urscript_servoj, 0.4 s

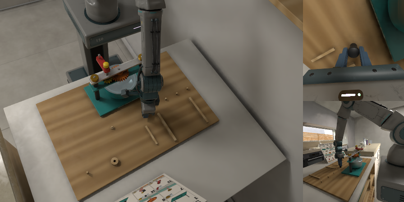R joints -5 46 -13 105 18 31 93, 562 -41 44, 0 0 -100, -92 39 0, 28. Torso joints 579. Base. Camera 927 -333 954, -38 33 -87, 50 86 11
servoj([-0.0952, 0.7970, -0.2301, 1.8358, 0.3206, 0.5413, 1.6295])
rq_move(189)
set_torso([0.579])
set_base([0.000, 0.000, 0.0000])

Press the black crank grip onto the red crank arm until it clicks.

servoj([-0.1122, 0.7429, -0.2525, 1.8417, 0.3070, 0.5915, 1.6409])
rq_move(255)
set_base([0.000, 0.000, 0.0002])
